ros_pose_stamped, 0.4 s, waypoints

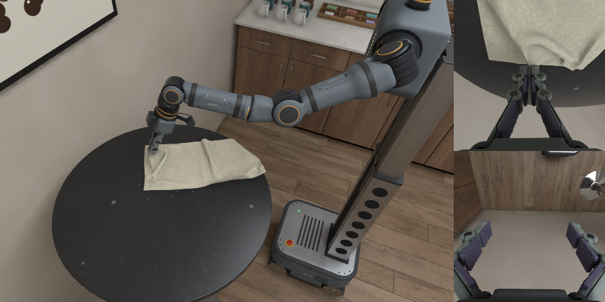R 402 -337 1417, 0 0 -100, 0 100 0, 106. L 681 490 1137, 28 24 -93, -65 76 0, 2. Camera 223 1088 1908, 22 -65 -73, -93 -38 5
right_pose: {position: {x: 0.4025, y: -0.3373, z: 1.4171}, orientation: {x: 0.000, y: -1.000, z: 0.000, w: 0.001}}
right_gripper: {position: 0.1059}
left_pose: {position: {x: 0.6811, y: 0.4903, z: 1.1369}, orientation: {x: -0.339, y: 0.922, z: 0.067, w: 0.178}}
left_gripper: {position: 0.0017}

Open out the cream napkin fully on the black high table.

right_pose: {position: {x: 0.4021, y: -0.3375, z: 1.4172}, orientation: {x: 0.000, y: -1.000, z: 0.001, w: 0.000}}
right_gripper: {position: 0.1060}
left_pose: {position: {x: 0.6568, y: 0.5377, z: 1.2071}, orientation: {x: -0.316, y: 0.923, z: 0.057, w: 0.213}}
left_gripper: {position: 0.0044}
